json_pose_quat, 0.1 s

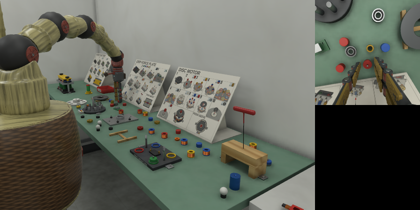R 548 638 33, 0 0 -100, 0 100 0, 39. Base. Camera 98 -934 449, 40 87 -28, 91 -42 -1
{"arm": {"position": [0.548, 0.638, 0.033], "rotation": [0.000, -0.002, -1.000, -0.001], "gripper": 0.039}, "base": [0.000, 0.000, 0.000]}

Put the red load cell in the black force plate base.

{"arm": {"position": [0.548, 0.638, 0.027], "rotation": [-0.002, -0.002, -1.000, -0.004], "gripper": 0.000}}
